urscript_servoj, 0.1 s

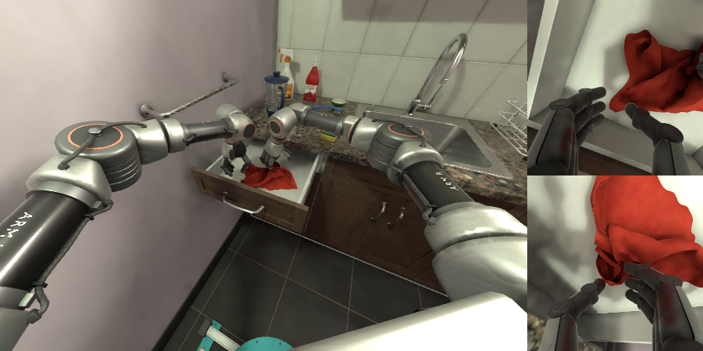R joints 86 27 -91 61 -100 70 90, 742 -180 114, 31 4 -95, -56 82 -14, 28, tips 0 -23 145, 23 22 146, 0 22 146, -23 22 147. L joints 95 -3 -107 59 101 -76 136, 699 -17 125, 5 0 -100, -24 -97 -2, 28, tips 0 24 145, 23 -22 147, 0 -22 147, -23 -22 147. Torso joints 596. Base. Head -12 43. Camera 131 -16 611, 72 -15 -68, -20 -98 0
servoj([1.5058, 0.4676, -1.5950, 1.0571, -1.7383, 1.2145, 1.5764]) # right
rq_move(199) # right
set_thumb([0.000, -0.023, 0.145]) # right
set_index([0.023, 0.022, 0.146]) # right
set_middle([0.000, 0.022, 0.146]) # right
set_ring([-0.023, 0.022, 0.147]) # right
servoj([1.6603, -0.0458, -1.8713, 1.0334, 1.7578, -1.3347, 2.3783]) # left
rq_move(199) # left
set_thumb([0.000, 0.024, 0.145]) # left
set_index([0.023, -0.022, 0.147]) # left
set_middle([0.000, -0.022, 0.147]) # left
set_ring([-0.023, -0.022, 0.147]) # left
set_torso([0.596])
set_base([0.000, 0.000, 0.0000])
set_head([-0.2007, 0.7505])

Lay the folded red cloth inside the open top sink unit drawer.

servoj([1.5326, 0.4961, -1.5936, 1.1072, -1.6802, 1.3224, 1.4946]) # right
rq_move(198) # left
set_middle([0.000, -0.022, 0.146]) # left
set_base([0.000, 0.000, 0.0001])
set_head([-0.1978, 0.7504])
